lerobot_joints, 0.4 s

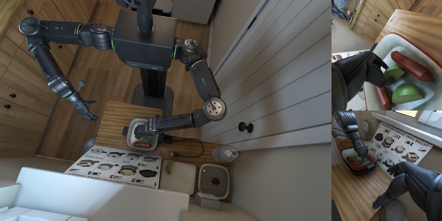R joints 110 91 -119 133 94 -41 22, 383 -227 194, -17 38 -91, 91 41 0, 81, tips 13 -10 103, 18 89 104, 3 89 105, -10 90 102, -24 88 86. L joints 94 31 -119 109 77 -33 -12, 454 30 73, 20 14 -97, 0 99 14, 14, tips 13 -21 104, 13 -58 105, 5 -38 53, -9 -35 47, -18 -35 43. Torso joints 761. Base. Camera 581 132 1007, -30 1 -95, -15 99 6
{"right_j1.pos": 110.0, "right_j2.pos": 91.1, "right_j3.pos": -118.7, "right_j4.pos": 133.2, "right_j5.pos": 94.5, "right_j6.pos": -41.5, "right_j7.pos": 21.7, "right_grip.pos": 100, "right_thumb_x.pos": 12.6, "right_thumb_y.pos": -10.5, "right_thumb_z.pos": 103.3, "right_index_x.pos": 18.0, "right_index_y.pos": 89.2, "right_index_z.pos": 104.0, "right_middle_x.pos": 3.4, "right_middle_y.pos": 89.2, "right_middle_z.pos": 105.4, "right_ring_x.pos": -10.2, "right_ring_y.pos": 90.4, "right_ring_z.pos": 102.3, "right_little_x.pos": -23.7, "right_little_y.pos": 87.9, "right_little_z.pos": 85.7, "left_j1.pos": 94.0, "left_j2.pos": 31.4, "left_j3.pos": -119.4, "left_j4.pos": 108.9, "left_j5.pos": 77.4, "left_j6.pos": -32.6, "left_j7.pos": -12.0, "left_grip.pos": 18, "left_thumb_x.pos": 12.9, "left_thumb_y.pos": -21.0, "left_thumb_z.pos": 104.4, "left_index_x.pos": 12.7, "left_index_y.pos": -57.5, "left_index_z.pos": 105.5, "left_middle_x.pos": 5.4, "left_middle_y.pos": -38.1, "left_middle_z.pos": 52.9, "left_ring_x.pos": -8.9, "left_ring_y.pos": -35.4, "left_ring_z.pos": 47.2, "left_little_x.pos": -18.5, "left_little_y.pos": -35.4, "left_little_z.pos": 42.7, "t1.pos": 761.2, "forward.pos": 0.0, "left.pos": 0.0, "turn_left.pos": 0.0}

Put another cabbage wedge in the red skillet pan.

{"right_j1.pos": 110.0, "right_j2.pos": 91.1, "right_j3.pos": -118.7, "right_j4.pos": 133.1, "right_j5.pos": 94.6, "right_j6.pos": -41.4, "right_j7.pos": 21.6, "right_grip.pos": 100, "right_thumb_x.pos": 12.7, "right_thumb_y.pos": -10.5, "right_thumb_z.pos": 103.3, "right_index_x.pos": 17.9, "right_index_y.pos": 89.2, "right_index_z.pos": 104.0, "right_middle_x.pos": 3.4, "right_middle_y.pos": 89.3, "right_middle_z.pos": 105.4, "right_ring_x.pos": -10.2, "right_ring_y.pos": 90.4, "right_ring_z.pos": 102.3, "right_little_x.pos": -23.1, "right_little_y.pos": 87.3, "right_little_z.pos": 85.6, "left_j1.pos": 92.0, "left_j2.pos": 31.1, "left_j3.pos": -119.8, "left_j4.pos": 108.0, "left_j5.pos": 75.0, "left_j6.pos": -31.6, "left_j7.pos": -11.2, "left_grip.pos": 0, "left_thumb_x.pos": 13.6, "left_thumb_y.pos": -30.7, "left_thumb_z.pos": 102.0, "left_index_x.pos": 13.9, "left_index_y.pos": -48.1, "left_index_z.pos": 102.9, "left_middle_x.pos": 5.4, "left_middle_y.pos": -38.2, "left_middle_z.pos": 52.9, "left_ring_x.pos": -9.1, "left_ring_y.pos": -35.6, "left_ring_z.pos": 47.1, "left_little_x.pos": -18.1, "left_little_y.pos": -35.4, "left_little_z.pos": 42.5, "t1.pos": 761.2, "forward.pos": 0.0, "left.pos": 0.0, "turn_left.pos": 0.0}
